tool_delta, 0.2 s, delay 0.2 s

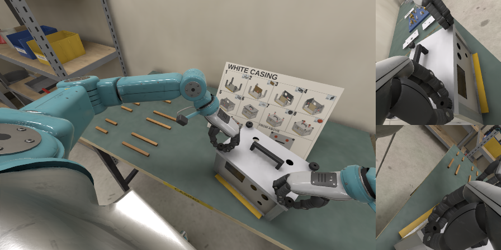R 254 434 149, 1 100 -1, -87 1 50, 16, tips 15 30 124, 24 61 125, 6 62 125. L 107 434 320, 0 100 0, -94 0 33, 17, tips 15 -30 124, 24 -62 125, 7 -61 125. Base. Head 39 47. Camera 1442, 0 73 69, 100 0 0

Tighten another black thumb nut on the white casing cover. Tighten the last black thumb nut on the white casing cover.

R500501501499500593485t501516495i499495498m500494497 L500500500500499593485t500486496i499507498m500505498 B500500500 E500500
